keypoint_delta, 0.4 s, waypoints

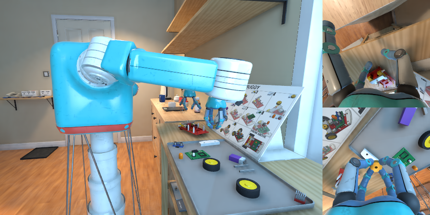R 225 200 683, 0 100 0, -98 0 -20, 18, tips 0 -16 122, 16 0 122, 0 15 122, -15 0 122. L 186 200 1104, 0 100 0, 85 0 53, 33, tips 0 23 123, 95 0 109, 0 -23 123, -100 0 105. Base. Camera 1111, 0 17 98, 100 1 0

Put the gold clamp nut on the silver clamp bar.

R464495630481501509520501495t500524484i466500474m500466473r535500472 L501500506497499497504499502t500500499i503500497m500500500r500500500 B500500500
